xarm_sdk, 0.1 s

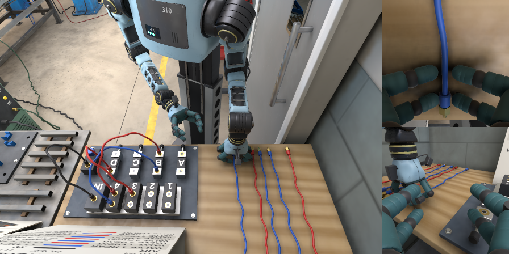R 243 174 940, 44 90 -3, 90 -44 0, 60, tips 18 -38 131, 19 38 131, -19 38 131, -19 -38 131. L 220 347 841, 0 0 -100, 49 -87 0, 13, tips 19 14 108, 19 -15 108, -19 -15 108, -19 15 108. Base. Camera 670 483 1591, -52 -38 -77, -53 84 -6
right.set_servo_cartesian([242.6, 173.7, 940.1, 172.9, -88.2, 71.0])
right.set_gripper_position(457)
right.move_thumb(18.3, -38.0, 131.1)
right.move_index(18.6, 38.2, 130.9)
right.move_middle(-18.6, 38.1, 130.9)
right.move_ring(-18.6, -38.3, 131.3)
left.set_servo_cartesian([219.9, 346.8, 841.4, -179.8, -0.3, 29.1])
left.set_gripper_position(101)
left.move_thumb(18.5, 14.3, 108.1)
left.move_index(18.6, -15.2, 108.1)
left.move_middle(-18.6, -15.0, 107.9)
left.move_ring(-18.6, 15.2, 107.8)
base.move(0.0, 0.0, 0.0)

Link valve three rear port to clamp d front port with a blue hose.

right.set_servo_cartesian([242.8, 174.5, 940.1, 172.8, -88.1, 71.1])
right.set_gripper_position(453)
right.move_thumb(18.3, -37.8, 131.1)
right.move_index(18.6, 37.4, 131.0)
right.move_middle(-18.6, 38.8, 131.5)
right.move_ring(-18.6, -38.2, 131.3)
left.set_servo_cartesian([219.2, 347.1, 836.7, -180.2, 0.1, 29.1])
left.set_gripper_position(47)
left.move_thumb(18.5, 10.3, 109.1)
left.move_index(18.6, -11.3, 109.1)
left.move_middle(-18.6, -11.0, 108.9)
left.move_ring(-18.6, 11.2, 108.8)
base.move(-0.1, 0.0, 0.0)
